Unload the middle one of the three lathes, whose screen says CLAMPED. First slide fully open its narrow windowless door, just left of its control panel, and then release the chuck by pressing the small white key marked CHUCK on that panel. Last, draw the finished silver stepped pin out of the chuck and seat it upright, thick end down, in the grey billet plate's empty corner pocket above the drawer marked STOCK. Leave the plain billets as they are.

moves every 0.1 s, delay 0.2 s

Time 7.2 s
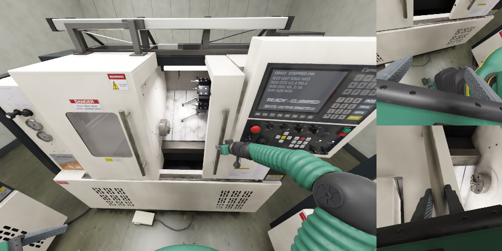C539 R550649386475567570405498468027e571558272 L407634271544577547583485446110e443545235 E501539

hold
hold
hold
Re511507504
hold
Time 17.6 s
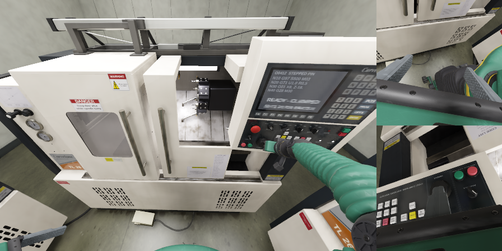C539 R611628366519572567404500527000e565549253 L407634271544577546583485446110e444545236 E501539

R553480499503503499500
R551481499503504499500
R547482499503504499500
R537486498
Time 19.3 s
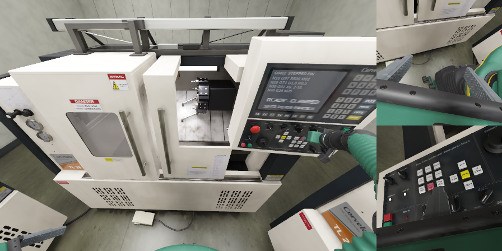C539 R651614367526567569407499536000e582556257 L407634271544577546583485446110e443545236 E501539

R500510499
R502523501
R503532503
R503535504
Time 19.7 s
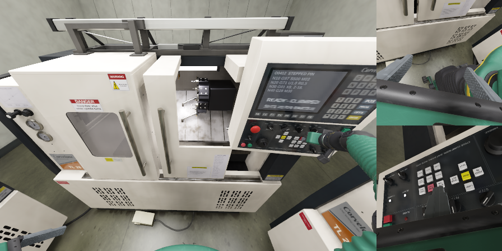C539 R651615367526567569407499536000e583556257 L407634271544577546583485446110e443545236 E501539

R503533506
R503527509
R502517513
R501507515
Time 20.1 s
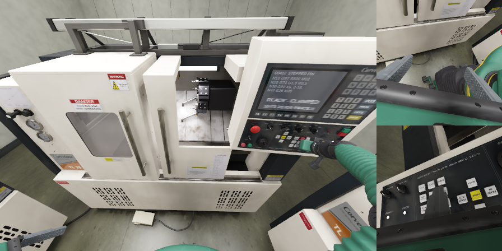C539 R653631370526567569407499536000e588560260 L407634271544577546583485446110e443545236 E501539

R499501513
R498499509
R498498506
R498498504
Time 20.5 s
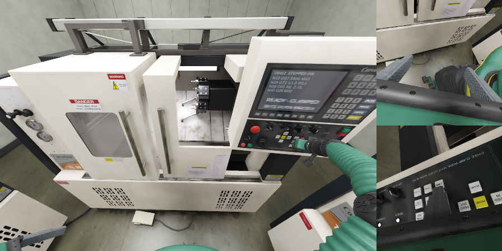C539 R654635376526567569407499536000e591565265 L407634271544577546583485446110e443545236 E501539

R498498503
hold
R498498503501500499500
hold
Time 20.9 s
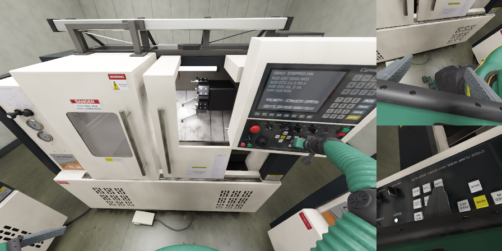C539 R655635378526568569407499536000e591566269 L407634271544577546583485446110e443545237 E501539

hold
R495497491
R490496478501499499530
R479495467500496498500
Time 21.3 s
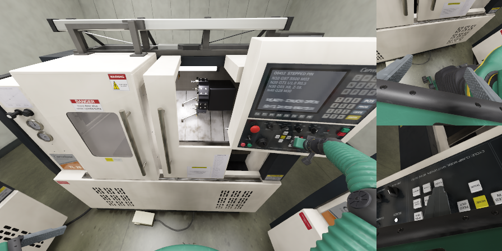C539 R655635378527567569407500536000e591566269 L407634271544577546583485446110e443545236 E501539

R467493464500492497500
R455492473499487495500
R447493486499484493500
R443495496498482493500
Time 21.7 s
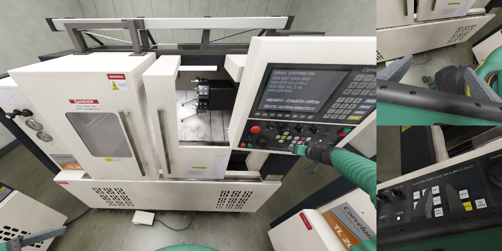C539 R645633365524566571404504529030e587559256 L407634271544577546583485446110e443545235 E501539

R443496499498482493500
R441496498498482494500
R440496497498484495500
R439496497498488500500
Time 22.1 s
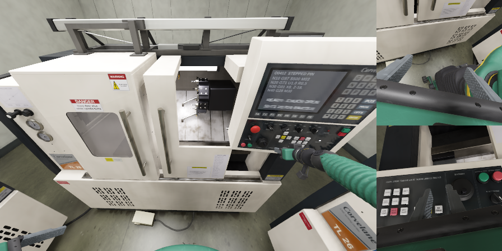C539 R623631364514566574401515505030e583553248 L407634271544577546583485446110e443545236 E501539

R440498497498492505500
R448500499497499511500
R458502502496505515500
R469503503496509516500
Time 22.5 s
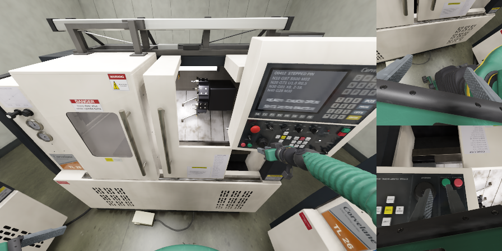C539 R599631364502568573401513491030e575550245 L407634271544577546583485446110e443545236 E501539

R476504502497510516500
R479503501497510516500
R479503501497511516500
R478503501497511516500
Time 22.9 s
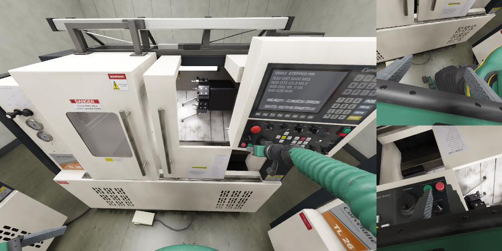C539 R588632366496571570400493502030e571549248 L407634271544577546583485446110e444545235 E501539

R478503502496511516500
R478503502496510515500
R478503503497510515500
R478503502497511516500
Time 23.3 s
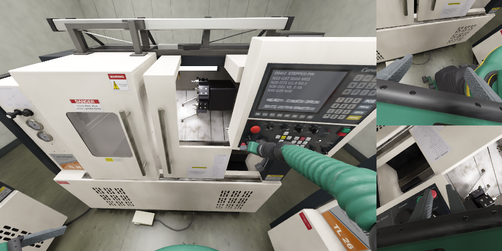C539 R579634368489574567408468521030e569549251 L407634271544577546583485446110e444545236 E501539

R479503502497511516500
R479503502497511515500
R478502502497511515500
R478502502497511516500
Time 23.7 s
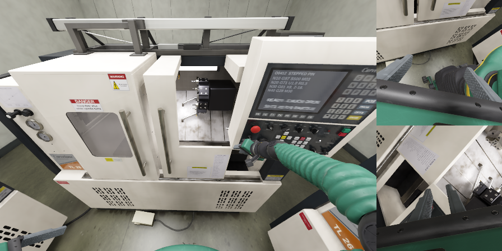C539 R570636369483574565421450536030e568550254 L407634271544577546583485446110e444545235 E501539

R478503503497510516500
R478503503497510516500
R479502503497511515500
R479503503496511515500
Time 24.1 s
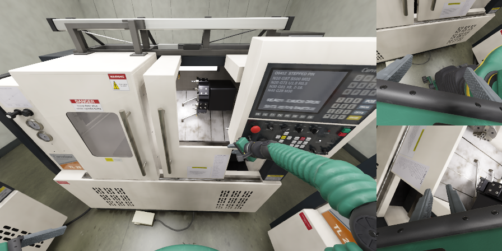C539 R562638371477573565441436550030e568550256 L407634271544577546583485446110e444545236 E501539

R479503503497511516500
R478502503497511516500
R479502503497511515500
R479502503497510515500
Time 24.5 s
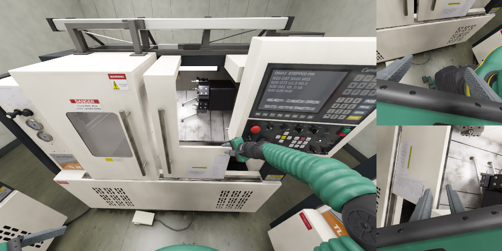C539 R553639373471570565466429562030e569551259 L407634271544577546583485446110e444545235 E501539

R481502502497509514500
R485501501498507511500
R489501500499505507500
R494500499500503504500
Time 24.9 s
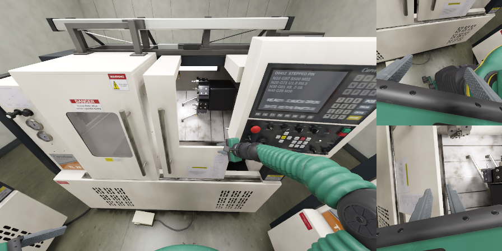C539 R546640375466567566491428568030e570553261 L407634271544577546583485446110e444545235 E501539

hold
hold
hold
hold
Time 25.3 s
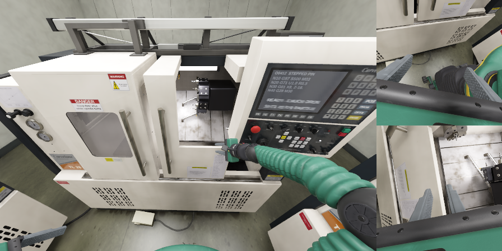C539 R544641375465566567497428569030e572553262 L407634271544577546583485446110e444545235 E501539

B502501500
B509505500
B518510500
B527515500
B535520500
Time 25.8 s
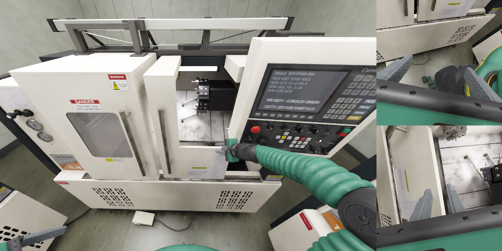C539 R543640376465565567497427569030e571554264 L407634271544577546583485446110e443545237 E501539

B543525500
B549528500
B554529500
B556531499
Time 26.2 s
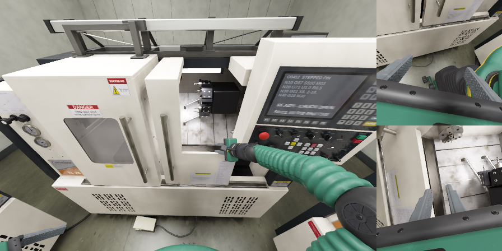C539 R542641376465565567497427569030e569554264 L406634272544577546583485446110e440545238 E501539

B558532500
B557532500
B555530500
B552528500
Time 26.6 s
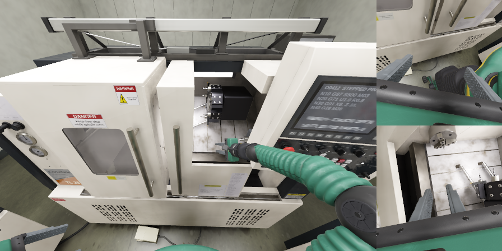C539 R545640378466565567496427569030e574554270 L409635273544577546583485446110e446545242 E501539

B547525501
B540522501
B531518500
B523514500
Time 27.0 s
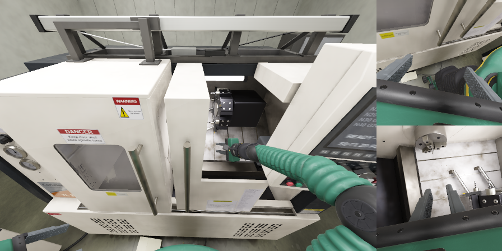C539 R546641377465566567497428569030e575554264 L409635272544577545583485446110e448545235 E501539

B514508500
hold
hold
hold
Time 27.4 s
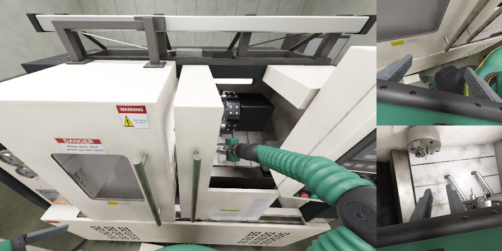C539 R547641376466566567496428569030e577554263 L410635272545577546583484446110e450545235 E501539

hold
hold
hold
hold
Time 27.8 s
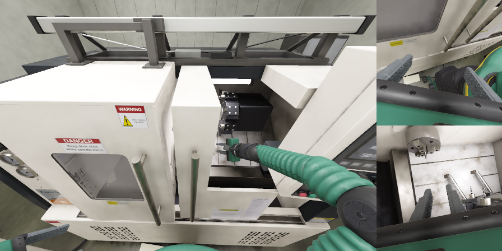C539 R546641377465565567497427569030e575554266 L409634273544577546583485446110e448545237 E501539

hold
hold
hold
R498507502500498502500
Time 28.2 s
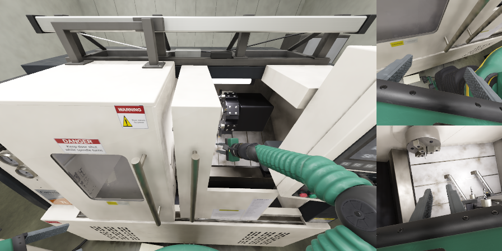C539 R546641377465566567497428569030e575554265 L409635273544577546583485446110e448545236 E501539

R493518508500496505500
R488529514501494508500
R486535518501492509500
R485539519501491510500
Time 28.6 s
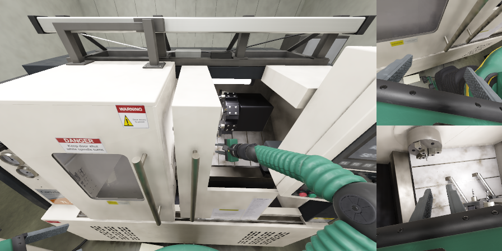C539 R544644379462565566497428569030e580557270 L409635273544577546583485446110e448545238 E501539

R483540518501491511500
R482540518502491511500
R482539518502491511500
R482539520501491510500
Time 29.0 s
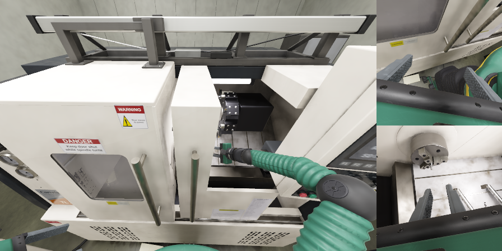C539 R537661387445558561499427568030e593577283 L409634273544577546583485446110e447545237 E501539

R481538521501492509500
R479537524501494506500
R478534527501497504500
R478529529
